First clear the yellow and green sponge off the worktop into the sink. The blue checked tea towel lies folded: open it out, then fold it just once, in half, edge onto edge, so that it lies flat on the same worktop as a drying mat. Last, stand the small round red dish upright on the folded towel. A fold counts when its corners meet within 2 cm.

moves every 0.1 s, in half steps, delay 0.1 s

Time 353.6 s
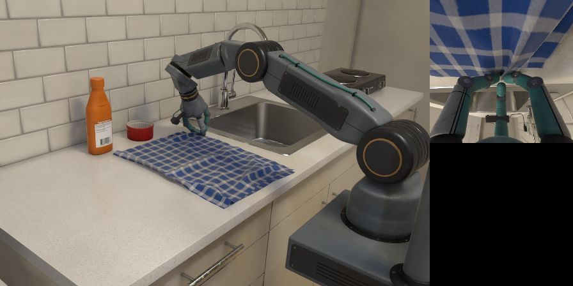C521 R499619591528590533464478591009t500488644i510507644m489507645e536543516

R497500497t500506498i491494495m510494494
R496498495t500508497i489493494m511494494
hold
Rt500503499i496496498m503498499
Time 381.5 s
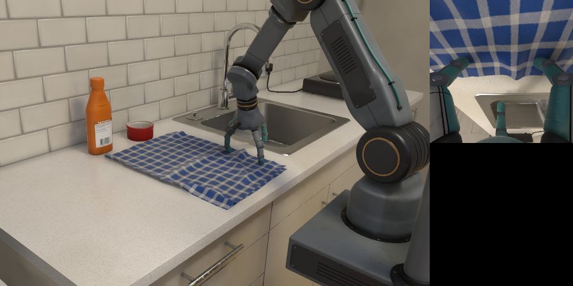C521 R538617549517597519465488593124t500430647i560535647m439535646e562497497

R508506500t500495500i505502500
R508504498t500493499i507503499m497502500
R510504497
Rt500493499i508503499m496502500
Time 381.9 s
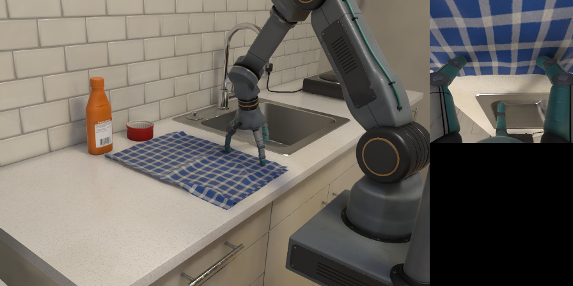C521 R539617549516597519466488593132t500425647i564538647m436537646e563497497

R508504500m498501500
R508504500t500492499i509504499m497502500
R510504497t500494499
R508504498t500495499i509504497m497502500
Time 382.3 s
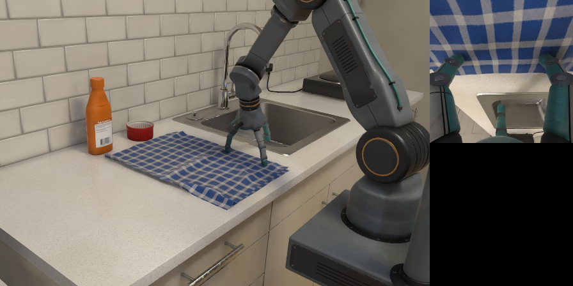C521 R540616548516597519466487593142t500419646i570540647m432539646e563496496

Rt500499500
Rt500500501i505502498
Rt500501501i502501499
R502500499t500502501
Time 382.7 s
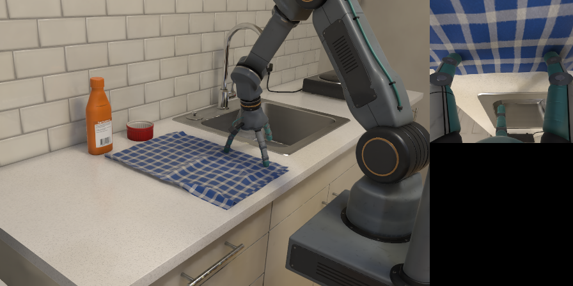C521 R540616548517597519466488593142t500418647i576543645m429541646e563496496

R502494499i499500500
R502482501i499499501
R502470501i498499501
R502454499t500499500i497498501
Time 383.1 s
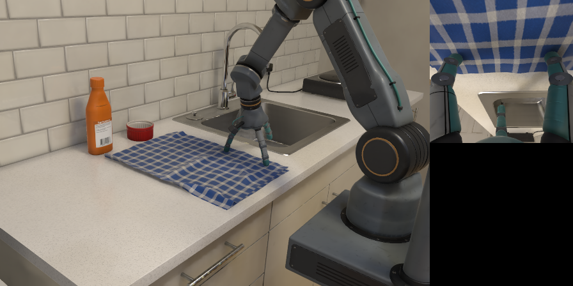C521 R540615548517597519466487593142t500419647i575543645m429541646e564496496

R502444499i496498501
R501454498
hold
R500490500
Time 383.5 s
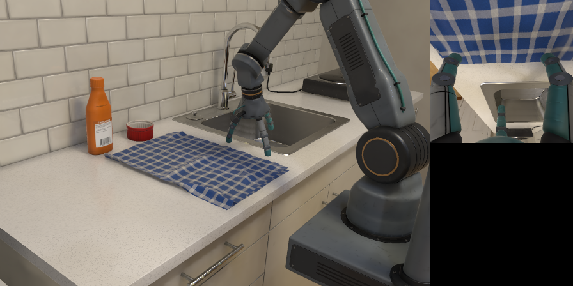C521 R541607548517597520466487593142t500418647i571541647m429541646e567493492

hold
hold
hold
R458490513t500509500i492496500m509495501
R414480526t500512500i489494500m511493501
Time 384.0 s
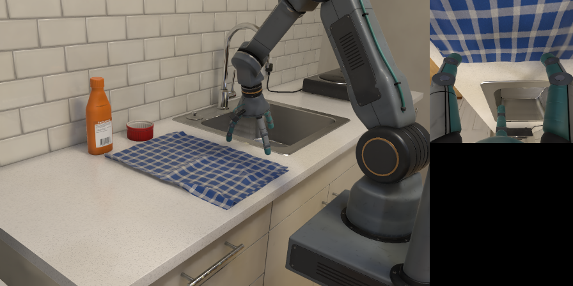C521 R541606548517597520466487593142t500418647i571541647m429541646e567492492

R377472537t500510499i490495500m510494500
R370470539t500508499i492495499m508495499
R370470539t500506500i497498500m503499500
R370472539t500503500i501500500m499500500
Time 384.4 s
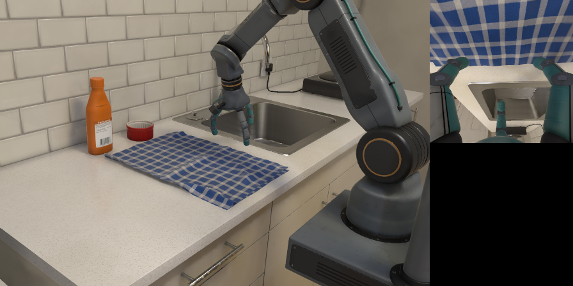C521 R524603554517597520466487593119t500431647i558534647m442533647e559498495

R374478538501496502500t500498501i494497501m506497501
R383484535501490502500t500499500i498499500m502499500
R407488530502478501500t500501500i496498500m503498500
R430492523504466501500t500510500i491495500m509495500
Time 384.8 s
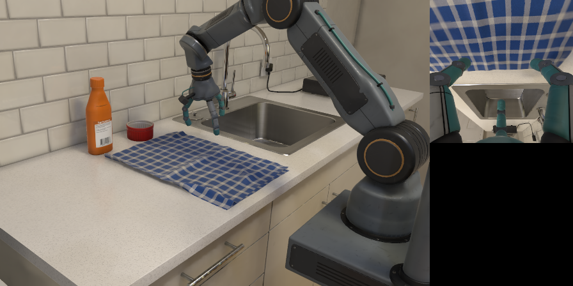C521 R500599561517597520463487592112t500433647i554531647m446532647e544512500

R447494518507456502500t500503500i498499500m502499500
R452496514507452502500t500500499i503502499m497502499
R452496514507450502500
R450498515505452503500
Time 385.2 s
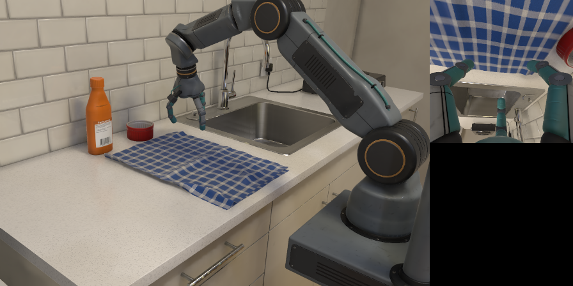C521 R490598564512596525444485582105t500438647i551530647m449530647e542515500

R451498517505452503500t500499500i502501500
R453500516505452503500
R453500516506452500500
R452500514506452500500
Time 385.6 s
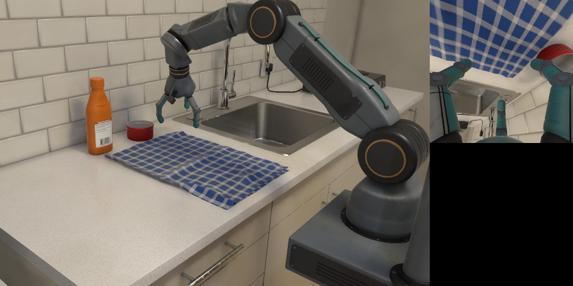C521 R481598567503595530423483562112t500436646i556532646m445532646e539517501

R450500515506452500500
R451500517505452503500
R453500516505452503500
R453500518505452503500
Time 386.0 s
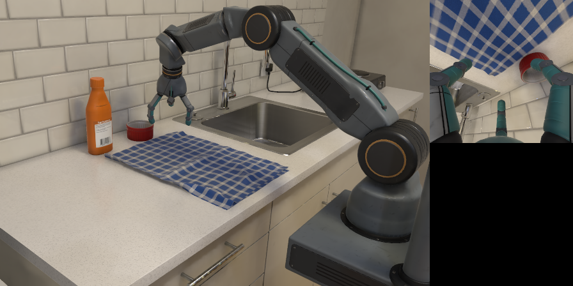C521 R473598570494594533409481537112t500436646i556532646m445532646e537521502

R453500516505452503500
R453500516505452503500
R451502517507452502500
R451502519507452502500
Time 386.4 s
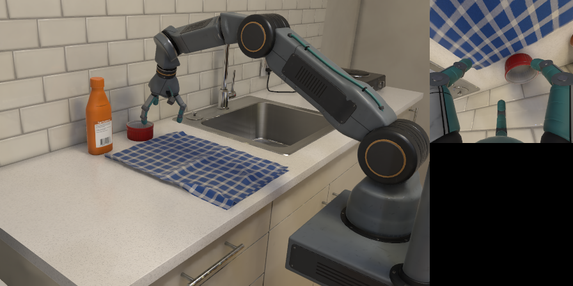C521 R464599573484593532403480510112t500436646i556532646m445532646e535526504

R451500517507452502500
R453500516504454501500
R453500516504454501500
R455500518504456501500
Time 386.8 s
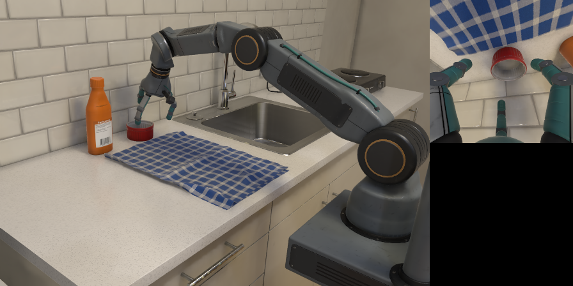C521 R455599576475592529404480481112t500436646i556532646m445532646e532535508

R469500514503468503500
R483500507502482501500
hold
hold
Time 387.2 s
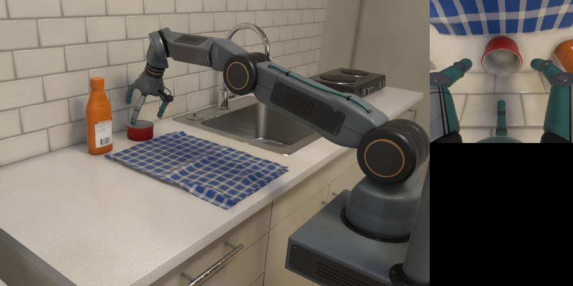C521 R449600578469592525410480461112t500436646i556532646m445532646e528553512

R502498499
hold
R501510502
R495544506
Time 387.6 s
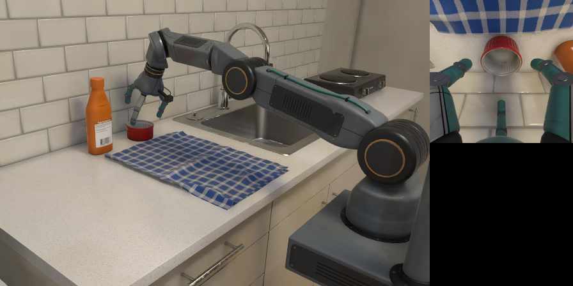C521 R448600578469592525410480461112t500436646i556532646m445532646e528553512

R492576509
R493586506e497526503
R497570503
R500540500
